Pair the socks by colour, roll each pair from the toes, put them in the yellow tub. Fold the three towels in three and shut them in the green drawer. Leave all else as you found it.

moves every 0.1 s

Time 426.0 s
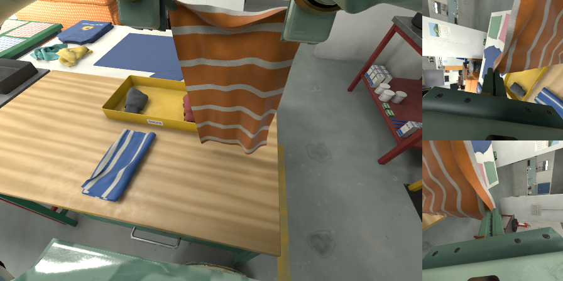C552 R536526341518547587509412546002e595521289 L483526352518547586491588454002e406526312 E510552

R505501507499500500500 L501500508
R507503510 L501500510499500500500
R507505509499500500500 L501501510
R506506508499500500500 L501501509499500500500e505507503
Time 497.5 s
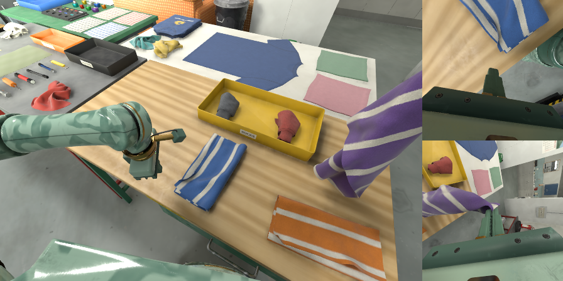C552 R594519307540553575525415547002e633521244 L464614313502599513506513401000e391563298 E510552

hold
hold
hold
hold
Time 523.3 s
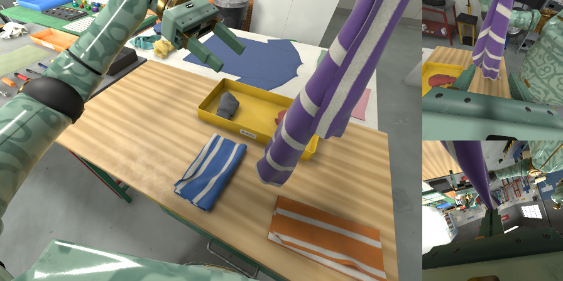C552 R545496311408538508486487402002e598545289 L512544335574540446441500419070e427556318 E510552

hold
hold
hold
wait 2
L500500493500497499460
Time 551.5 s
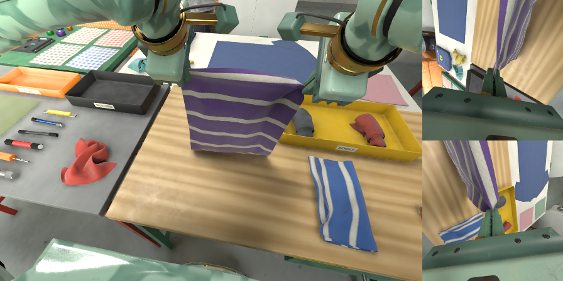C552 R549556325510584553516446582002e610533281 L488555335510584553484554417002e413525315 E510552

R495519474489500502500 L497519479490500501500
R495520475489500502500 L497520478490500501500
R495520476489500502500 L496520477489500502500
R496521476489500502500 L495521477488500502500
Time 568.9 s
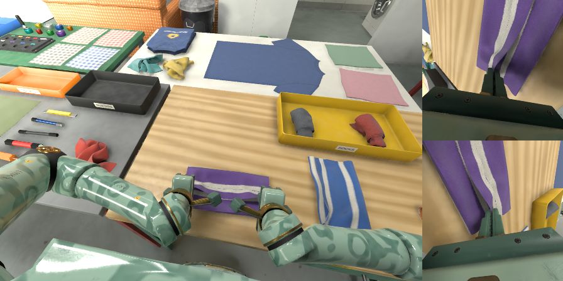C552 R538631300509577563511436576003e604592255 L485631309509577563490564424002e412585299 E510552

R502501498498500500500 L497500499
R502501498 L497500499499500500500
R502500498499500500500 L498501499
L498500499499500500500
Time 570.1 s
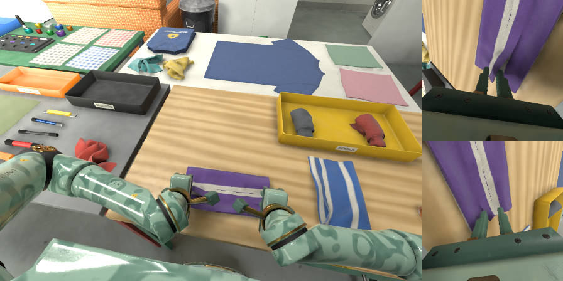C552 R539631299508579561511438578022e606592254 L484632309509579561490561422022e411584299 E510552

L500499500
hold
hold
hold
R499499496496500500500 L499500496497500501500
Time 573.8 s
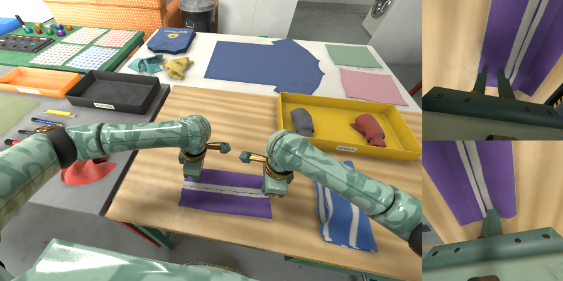C552 R543636307500600500514500599000e601588265 L490636321500600500486500401022e419577307 E510552

R500504500 L500505500
R500502500
hold
hold
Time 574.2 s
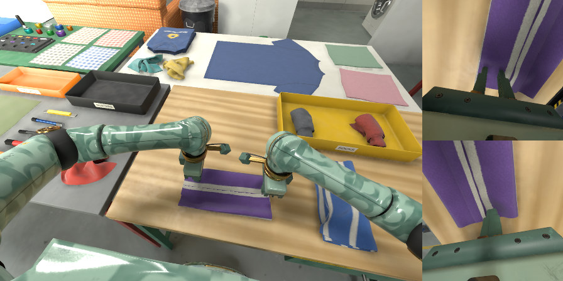C552 R543637308500600500514500599000e600589264 L490638321500600500486500401022e419578307 E510552

R499500498
R499499495
R499499493
R499499493
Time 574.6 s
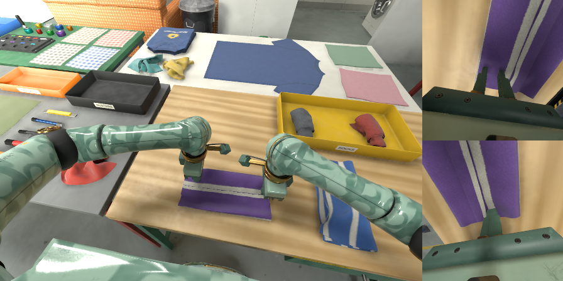C552 R542637305500600500514500599000e601589264 L490638321500600500486500401022e419578307 E510552

R499499492
R499499491
R498500490
R498500490
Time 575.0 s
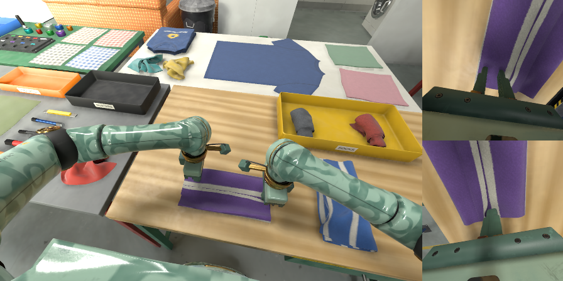C552 R542637301500600500514500599000e602589262 L490638321500600500486500401022e419578307 E510552

R498500490
R498500490
R498500491
R499500492
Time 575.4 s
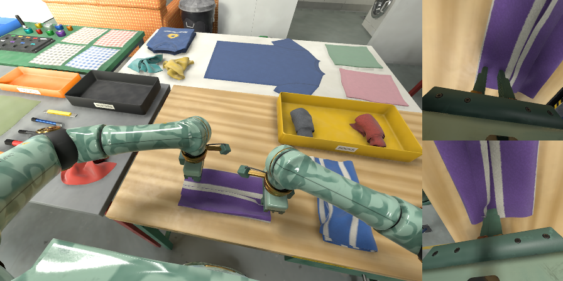C552 R541637297500600500514500599000e603589261 L490638321500600500486500401022e419578307 E510552

R499500492
R499500493
R499499494
R499499496
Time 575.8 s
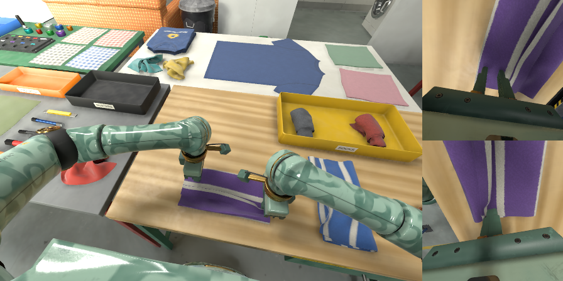C552 R540637294500600500514500599000e604589260 L490638321500600500486500401022e419578307 E510552

R499500498
hold
hold
R500498500
R500497500
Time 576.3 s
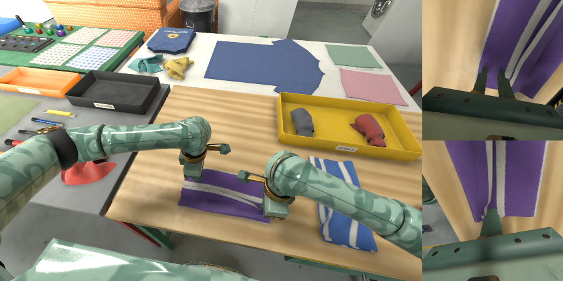C552 R540637294500600500514500599000e603589260 L490638321500600500486500401022e419578307 E510552

R500497499
R499497499
R498498497
R498499494
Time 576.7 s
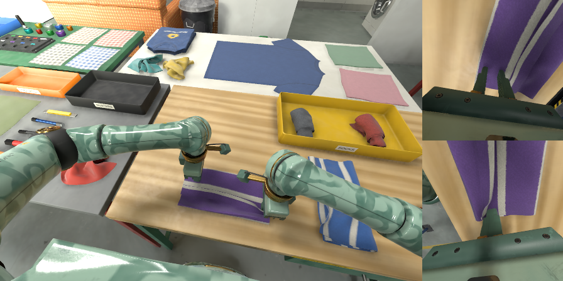C552 R540636293500600500514500599000e604589261 L490638321500600500486500401022e419578307 E510552

R497500490
R497500489
R497500490e499504495
R497500491
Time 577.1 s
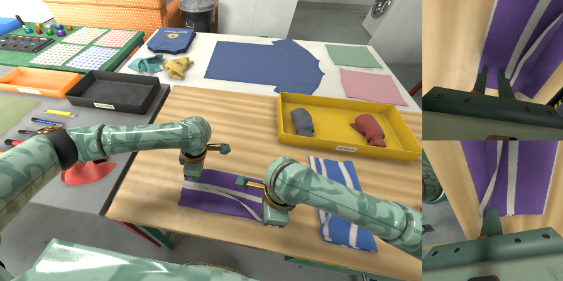C552 R539636289500600500514500599000e604590259 L490638321500600500486500401022e419578307 E510552

R497500492
R497501493
R497501495
R498501496
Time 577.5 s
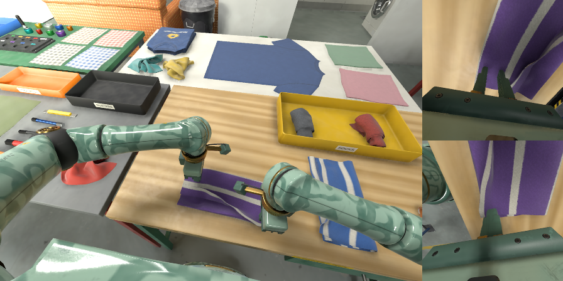C552 R537636286500600500514500599000e603591259 L490638321500600500486500401022e419578307 E510552

R499500498
hold
hold
hold
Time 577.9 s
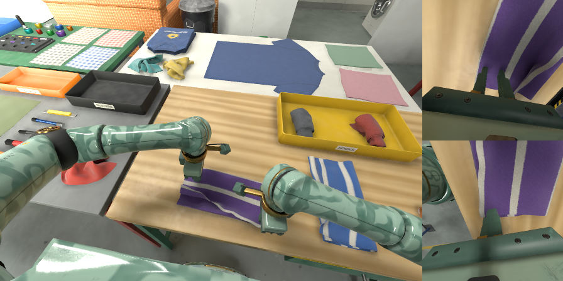C552 R537636286500600500514500599000e603591259 L490638321500600500486500401022e419578307 E510552

hold
hold
hold
hold
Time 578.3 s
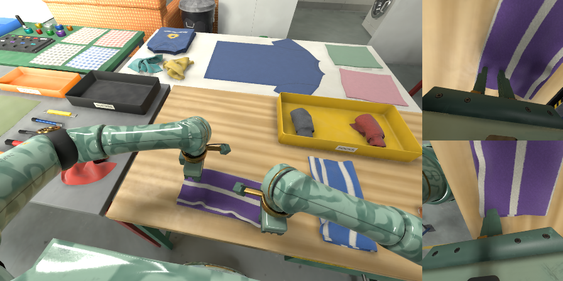C552 R537636286500600500514500599000e603591259 L490638321500600500486500401022e419578307 E510552

R500495499500500500530 L500496500
R500490499 L500490500
R500486500 L500485500
R500484500 L499482500500499500500
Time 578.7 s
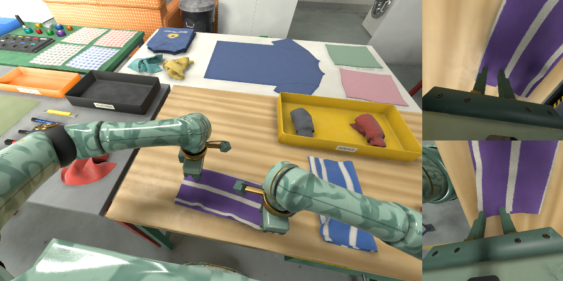C552 R537633285500600500514500599030e604588261 L490635321500600500486500401022e418575308 E510552

R504484500501500500500 L498482501500497500500
R508484500 L496481502500495500500
R514483500502500499500 L492481504500491500500
R520482501504501499500 L489480507500488500500
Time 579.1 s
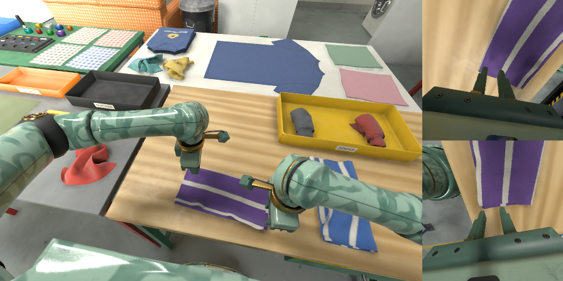C552 R541625286500600502514498599030e608583263 L488626322500600501495501400022e416570310 E510552

R525482501505501499500e521487488 L487480508499485500500
R527482501505501499500e522487485 L486481509499483500500
R527484501504500499500e521486484 L486482509500484500500
R525486501504500499500 L487485508500485500500
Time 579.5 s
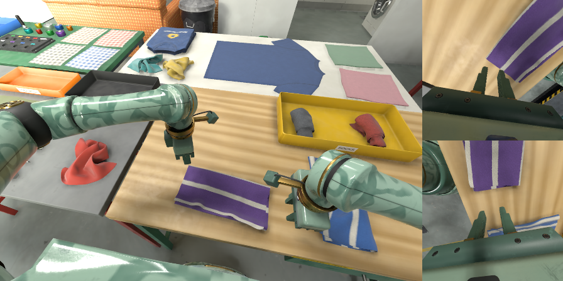C552 R552617286501600510515490598030e618577256 L482617326500600500519500402022e411563311 E510552

R521489501503501499500 L488488507500487500500
R516492501503501499500 L491491505500491500500
R508496500 L495496503500495501500
R502499499 L499499501
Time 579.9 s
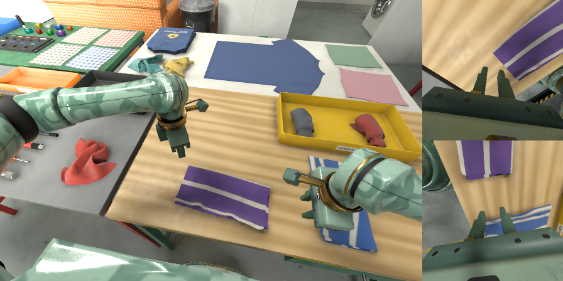C552 R559614286502599514515486598030e623573251 L478614329500600500533500406022e408560311 E510552

L500500500500500500500
hold
B499500500
B492498500
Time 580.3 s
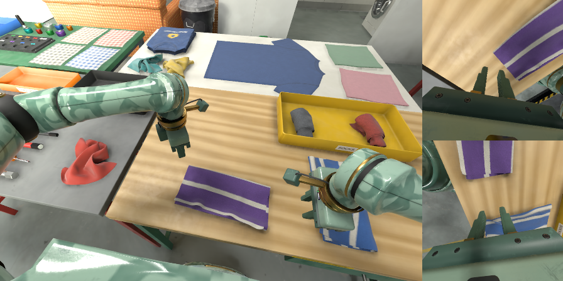C552 R559614286503599514515486598030e623573251 L478614329500600500533500406022e408560310 E510552

B479495499
B466492499
B455490499
B449489498
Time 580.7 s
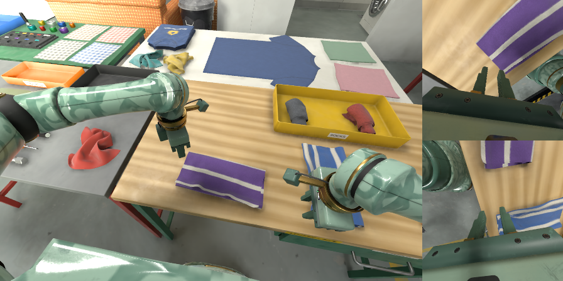C552 R559614286503599514515486598030e623573251 L478614329500600500533500406022e408560310 E510552

B446488498
B448488498
R500499499 B456490498
B466492499
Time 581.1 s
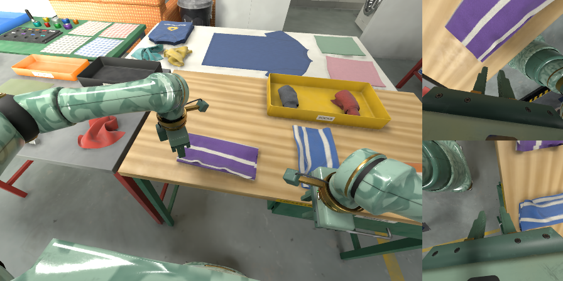C552 R559613287503599514515486598030e623573254 L478614329500600501533501406022e407560313 E510552

B480495500
hold
L500501503
hold
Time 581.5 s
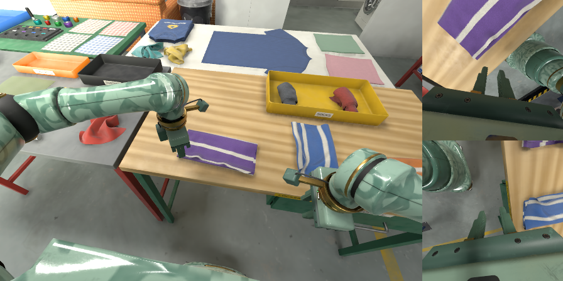C552 R559614286503599514515486598030e623572251 L478614328500600500533500406022e408560310 E510552

hold
hold
hold
hold
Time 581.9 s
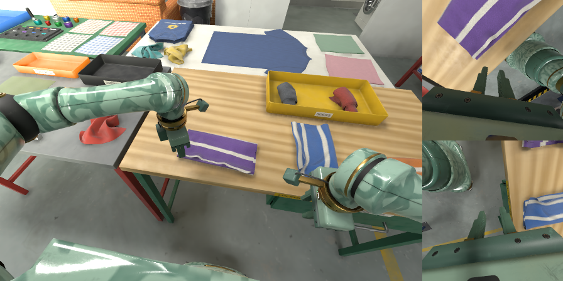C552 R559614286503599514515486598030e623573251 L478614329500600500533500406022e408560311 E510552

R509500498500500500505
R519501496
R525503494499500500500
R529505494
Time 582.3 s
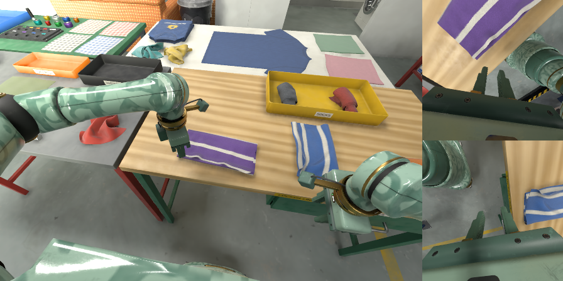C552 R567615285503599513515487598035e627570244 L478614329500600500533500406022e408560311 E510552

R532507494499501500500
R535508493498501501500
R537509492498500501500
R537509492498500500500
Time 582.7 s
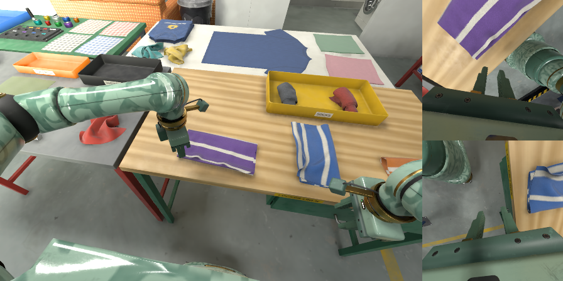C552 R583619281502599510516490598035e634561228 L478614329500600500533500406022e408560311 E510552

R538510492497501500500
R537511492
R536512492499501501500
R535513492
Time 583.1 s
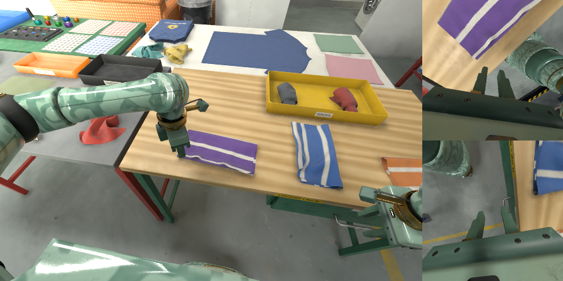C552 R599624278501600507518493598035e637548218 L478614329500600500533500406022e408560311 E510552

R535516491505500499500
R537519491510500497500
R537522490514501497500
R535524491517501497500
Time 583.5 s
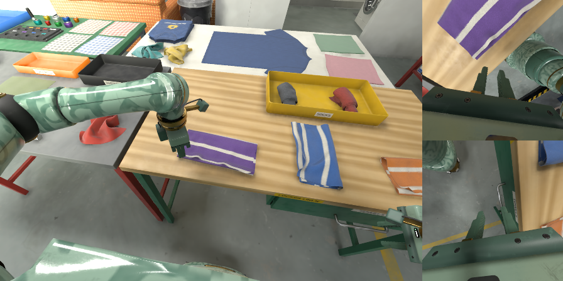C552 R616633274505597523518476596035e637536211 L478614329500600500533500406022e408560311 E510552

R529522493517500497500
R522521495516500497500
R514520497515500497500
R509519500516500497500
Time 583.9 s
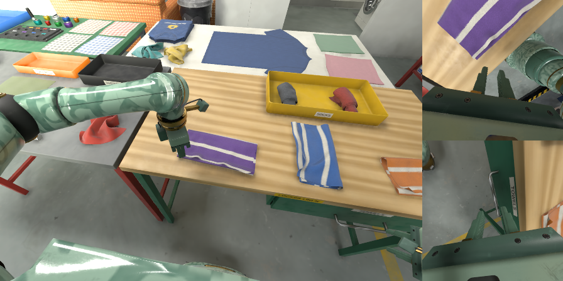C552 R625642272509589545515454587035e637534209 L478614329500600500533500406022e408560310 E510552

R506517501516500497500
R505517502516500498500
R504516502516500498500
R503515503515500497500
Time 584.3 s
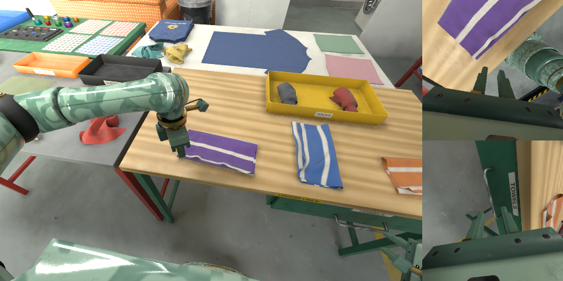C552 R627650273512575565513434574035e637543210 L478614329500600500533500406022e408560310 E510552

R502513502514500498500
R501511501512500498500
R501507502510500498500
R501505501507500499500
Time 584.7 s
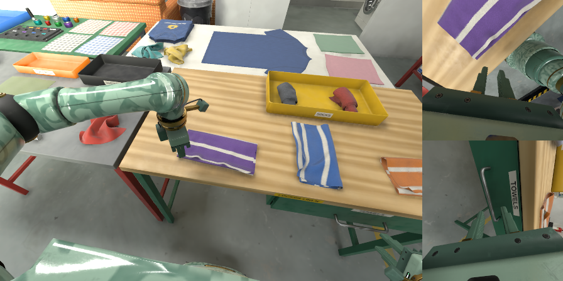C552 R628654274514563576511422562035e636552211 L478614329500600500533500406022e408560310 E510552

R500503500
hold
hold
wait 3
R501499499
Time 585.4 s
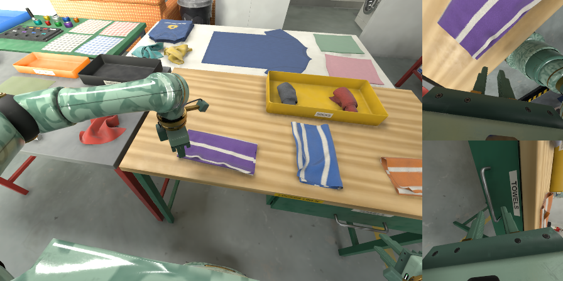C552 R628655274514562577511421561035e636553212 L478614329500600500533500406022e408560310 E510552

hold
hold
hold
R499504504501500500492
R498509509
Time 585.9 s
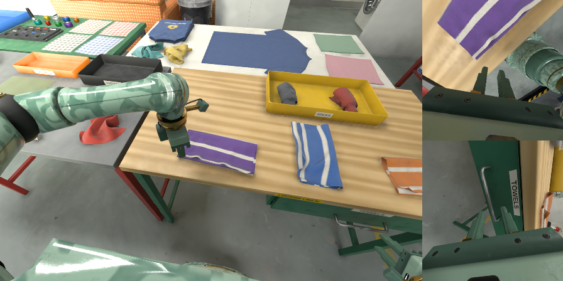C552 R629656274514561578511421560026e635554212 L478614329500600500533500406022e408560311 E510552

R498512512500500500500
R499512512
R499511512
R499511512
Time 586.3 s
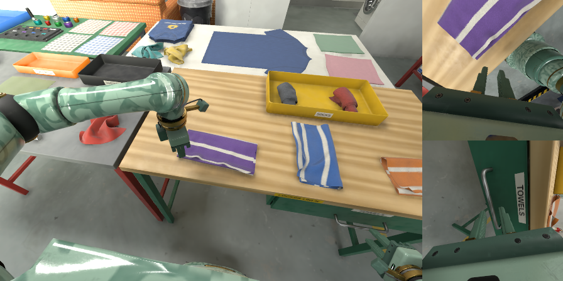C552 R628661280514561578511421560027e634560214 L478614329500600500533500406022e408560310 E510552

R500509510
R502508509e498508509
R502508509
R501507510
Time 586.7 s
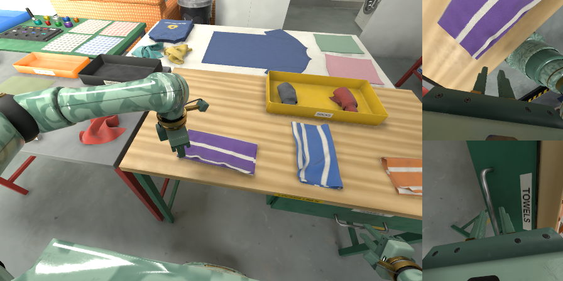C552 R629665285514561578511421560027e633564218 L478614329500600500533500406022e408559310 E510552

R501506508
R502505507
R501504505
R500503504
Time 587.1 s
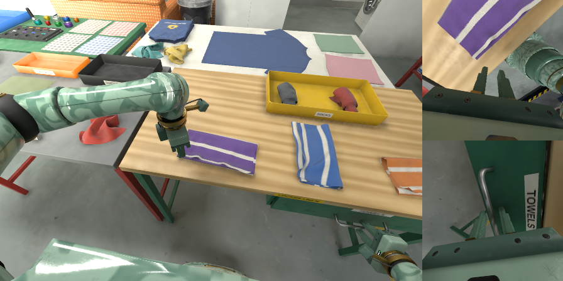C552 R629668288514561578511421560027e632567220 L478614329500600500533500406022e408559310 E510552

hold
hold
hold
R500500499500500500494
hold
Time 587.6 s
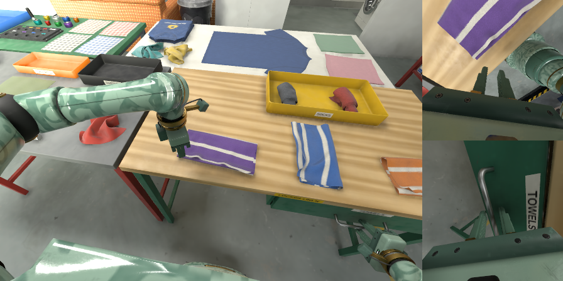C552 R629668288514562578511421561020e632568220 L478614329500600500533500406022e408559310 E510552

R500499500500500500494
hold
R500499500500500500495
hold
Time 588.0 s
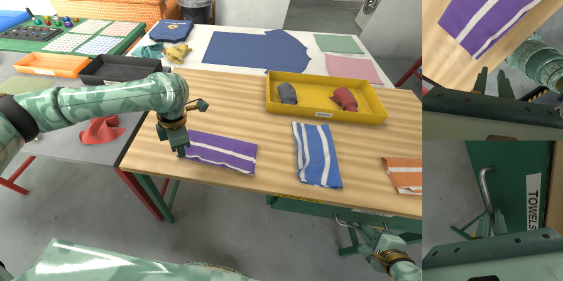C552 R629668288514562577511421561010e632568220 L478614329500600500533500406022e408559310 E510552

R500499500500500500497
hold
R500499500501500500497
hold
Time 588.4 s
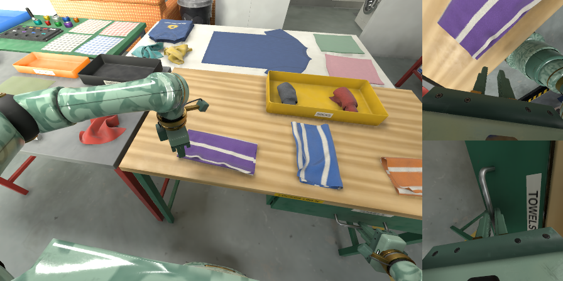C552 R629668288514562578510421561010e632568220 L478614329500600500533500406022e408559310 E510552

hold
R500499500500501500497
hold
hold
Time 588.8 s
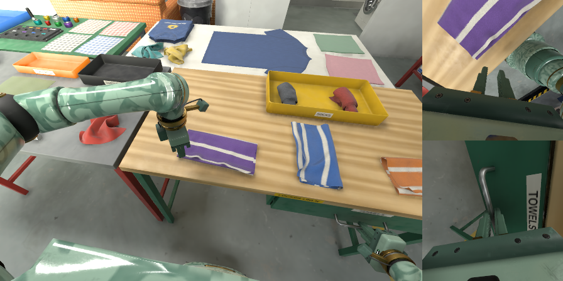C552 R629668288514562577510421561010e632568220 L478614329500600500533500406022e408559310 E510552

R500499498
R499499496
R498499492
R498499489
R498499488
